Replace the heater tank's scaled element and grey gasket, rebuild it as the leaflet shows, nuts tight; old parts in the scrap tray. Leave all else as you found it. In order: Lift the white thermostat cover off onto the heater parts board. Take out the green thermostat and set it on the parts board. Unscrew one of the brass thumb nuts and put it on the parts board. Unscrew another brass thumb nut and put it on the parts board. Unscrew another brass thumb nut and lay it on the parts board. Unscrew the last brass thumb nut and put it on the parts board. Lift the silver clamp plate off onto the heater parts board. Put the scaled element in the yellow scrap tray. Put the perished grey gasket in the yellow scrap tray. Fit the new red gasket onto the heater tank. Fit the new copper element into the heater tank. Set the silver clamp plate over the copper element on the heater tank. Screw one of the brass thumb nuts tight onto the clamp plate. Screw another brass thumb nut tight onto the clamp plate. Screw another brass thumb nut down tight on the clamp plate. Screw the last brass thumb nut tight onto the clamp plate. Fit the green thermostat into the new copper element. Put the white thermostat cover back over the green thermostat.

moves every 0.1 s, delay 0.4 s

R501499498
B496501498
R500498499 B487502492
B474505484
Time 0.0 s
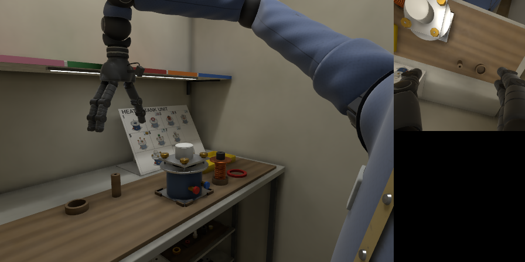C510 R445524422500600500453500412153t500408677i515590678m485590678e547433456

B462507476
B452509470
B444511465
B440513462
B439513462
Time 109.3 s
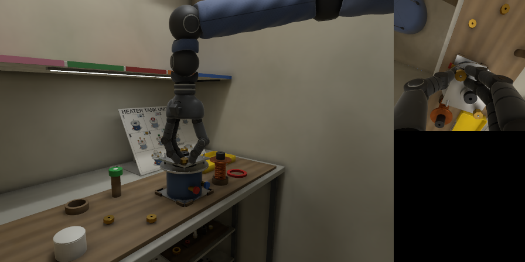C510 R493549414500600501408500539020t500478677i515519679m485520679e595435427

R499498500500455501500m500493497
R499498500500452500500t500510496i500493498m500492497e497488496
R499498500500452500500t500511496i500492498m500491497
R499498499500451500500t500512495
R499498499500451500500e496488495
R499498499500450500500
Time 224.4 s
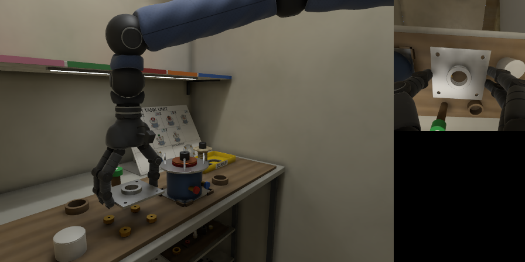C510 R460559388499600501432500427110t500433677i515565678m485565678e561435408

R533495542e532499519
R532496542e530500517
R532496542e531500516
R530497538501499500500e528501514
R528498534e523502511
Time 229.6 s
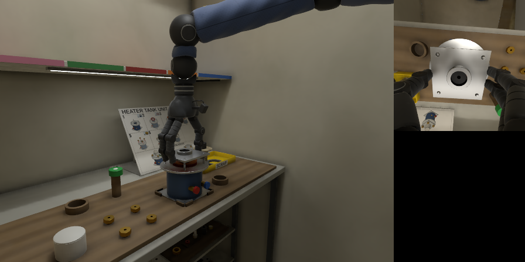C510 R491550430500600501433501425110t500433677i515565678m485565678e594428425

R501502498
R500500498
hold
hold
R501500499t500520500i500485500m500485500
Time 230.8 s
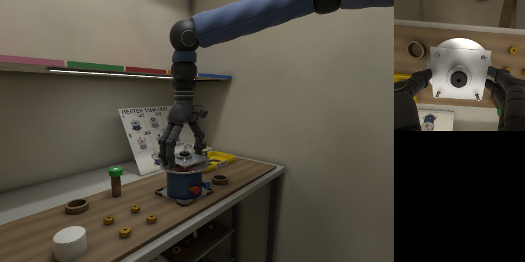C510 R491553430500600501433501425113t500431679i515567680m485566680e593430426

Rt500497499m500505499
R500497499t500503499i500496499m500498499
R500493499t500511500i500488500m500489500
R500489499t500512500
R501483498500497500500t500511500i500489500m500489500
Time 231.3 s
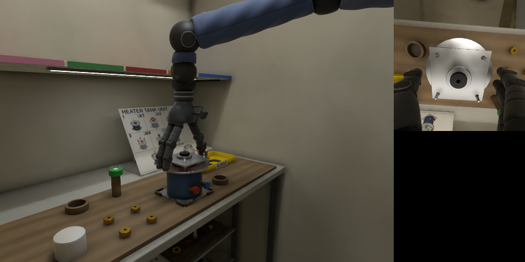C510 R491554430500600501433501425153t500409677i515590678m485588679e593430426

R500479498500494500500t500508500i500489500m500490500e498487496
R499478495500490500500t500507500i500489500m500489500
R497478491500486500500t500506500i500489500m500489500
R494483485500484499500t500506500i500489500m500489500
R491487479500483499500t500507500i500489500m500489500
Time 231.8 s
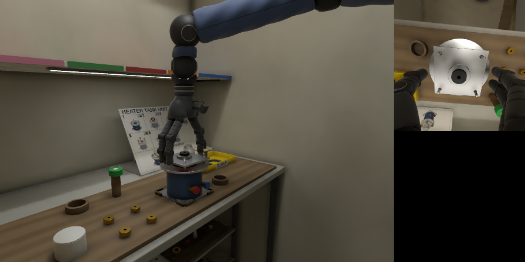C510 R492548430500600501436501423132t500422677i515576678m485576679e594428426

R490493475500482500500t500508500i500489500m500489500
R490496475500482500500t500508500i500489500m500489500
R490498476500482500500t500509500i500488500m500489500
R489499475500483500500t500509500i500488500m500489500e485495491
R489499475500483500500t500509500i500488500m500488500
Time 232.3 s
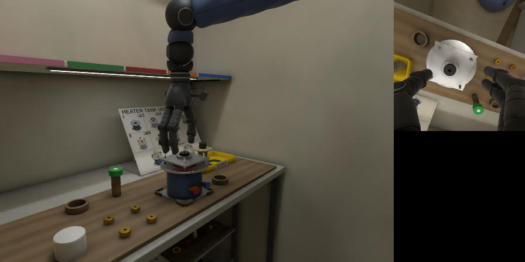C510 R488540423500600501460501409105t500432677i515559678m485559679e592420422

R490498475500482500500t500509500i500488500m500488500
R490499474499482500500t500509500i500488500m500488500
R490499475499483500500t500511500i500487500m500487500
R490500474500482500500t500512500i500494500m500489500
R490502475500482500500t500512500i500494500m500494500
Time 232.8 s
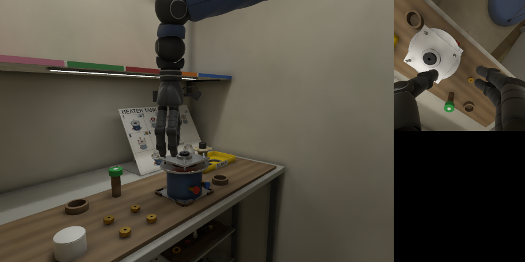C510 R482540410500600502492502400075t500445677i515542678m485543679e585416418

R490506477500482500500t500513500i500496500m500496500e484500490
R491511479500483500500i500499499m500498499e484502491
R493516482500483500500t500506498i500494498m500495498e485506493
R495519485500482500500t500504500i500499500m500499500
R496522489500482501500t500506498i500496499m500496499
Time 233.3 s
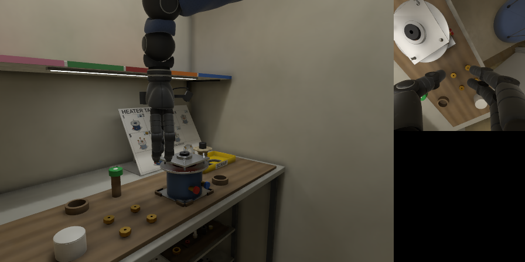C510 R477541397500600501526501404045t500461677i515530678m485528679e577414413

R496523490500483501500t500513496i500492498m500492498
R498523493500483500500t500501500i500501500m500502500
R498523494500483500500i500503501m500504501
R499522495500483501500
R499520496500485501500
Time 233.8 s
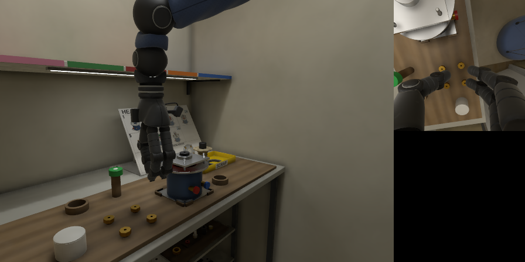C510 R473552390500600501557501418030t500472676i515525677m485524677e570416409

R500517498500487500500e495516502
R500516498500488500500e497522505
R500514499500490501500
R500512499500492501500
R500511498500495500500
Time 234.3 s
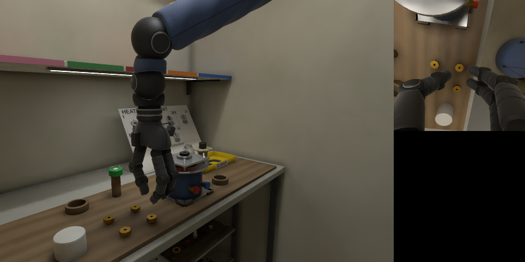C510 R472564388500600501579501439032t500472676i515526678m485526678e565422408

R500510498
R500505499
hold
hold
hold
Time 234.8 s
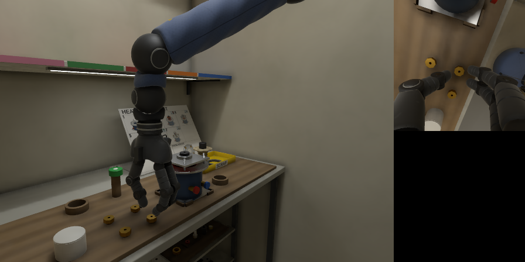C510 R472572388500600500587500451032t500472676i515526678m485526678e563429409

R499504498
R498509498
R498511498
R499509499
R500507498
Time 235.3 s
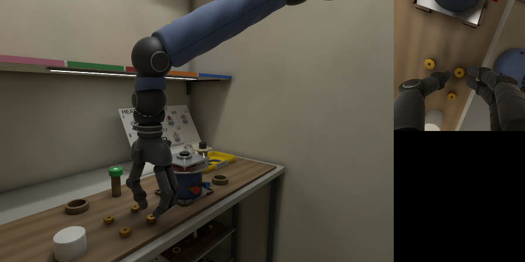C510 R472573388499600500587501451032t500472676i515526678m485526678e563430409

R500504498
hold
hold
R500499499
hold
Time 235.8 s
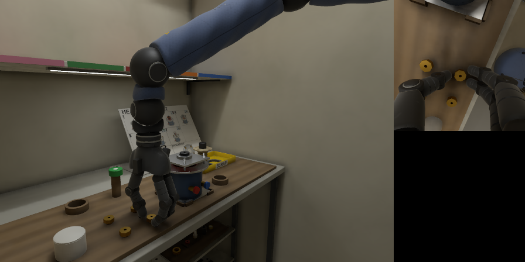C510 R471579388500600500587500451032t500472676i515526678m485526678e561434409

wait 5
Rt500504500i500496500m500495500
hold
Rt500504500i500496500
R500500499t500504500i500496500m500495500
Rt500504500i500496500m500495500
Rt500505500i500496500m500495500
Rt500505500i500496500m500494500
R500500499t500501500i500496500
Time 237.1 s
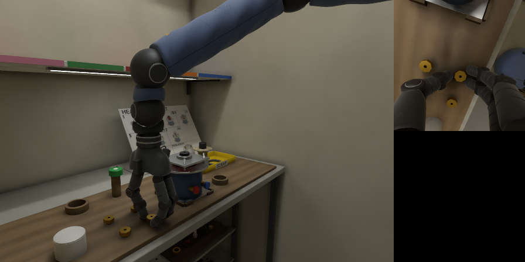C510 R471579388500600500587500451025t500475676i515523678m485522678e561434409

Rt500499500i500501500m500493499
Ri500501500m500493499
Rm500493499
Rt500505498i500496499m500496498
Rt500513495i500490497m500490496
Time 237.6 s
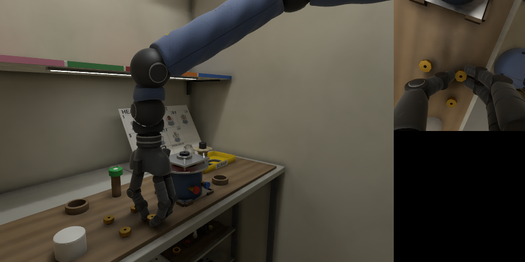C510 R472579388500600500587500451018t500480677i515519678m485520679e561434409

Rt500519492i500485495m500485494
Rt500519492i500485494m500485494
Rt500517493
R500497499
R500493499
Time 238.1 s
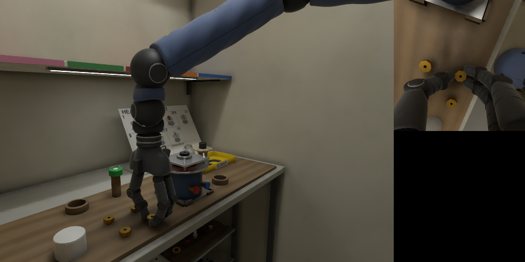C510 R472579388500600500587500451015t500480676i515518678m485518678e561435409

R500485499500495500500
R501474499500488500500
R502462500501480500500e509483502
R503454501501473500500e512478502
R504450504500470500500e511467497
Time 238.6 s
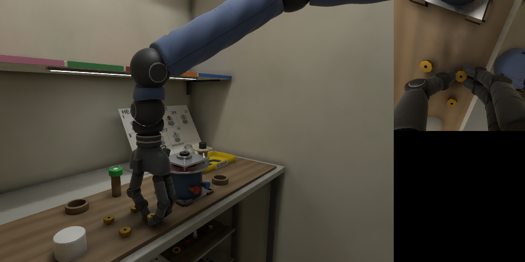C510 R471578388500600500587500451013t500482675i515517678m485517678e562434409

R506449506500469499500e512459493
R511453511500468499500e516464496
R516458519500468499500e525478507
R523468528500468499500e530489514
R529483534500468499500e532501519
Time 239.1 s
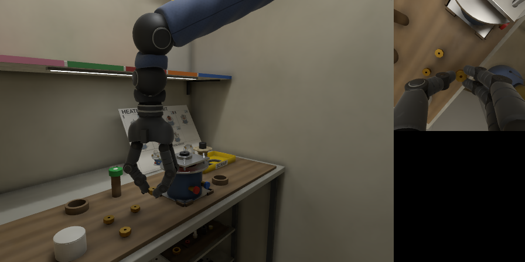C510 R473558389499600501599501489013t500482675i515517678m485517678e568420409

R531494538500468499500e533505520
R531498538500468500500e533510521
R532498537500468500500e533509519
R532499537500469499500e531512518
R530499535501470499500e528510515
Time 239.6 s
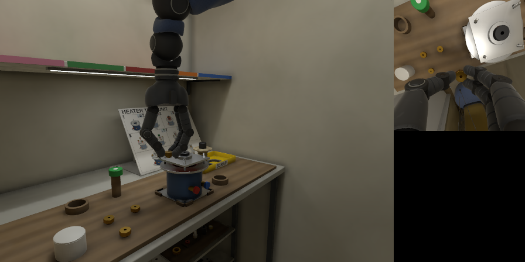C510 R483540401499600501588500548013t500482675i515517678m485517678e583408413

R526501531501474500500e523502509
R520504523500481500500
R514508514500490499500
R507509507
R502506503501499500500
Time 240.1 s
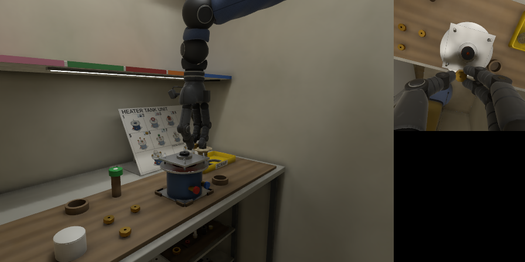C510 R500540422500600500546500589013t500482675i515517677m485517678e602412423

hold
R500499498
hold
hold
hold
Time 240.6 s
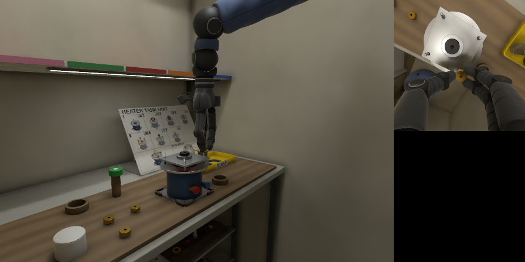C510 R507544430500600500529500596013t500482675i515517677m485517678e607413425

R500499498
R500500497
R499501497i500484494m500486495
R499502498
R500503499
R500503499
R500503499
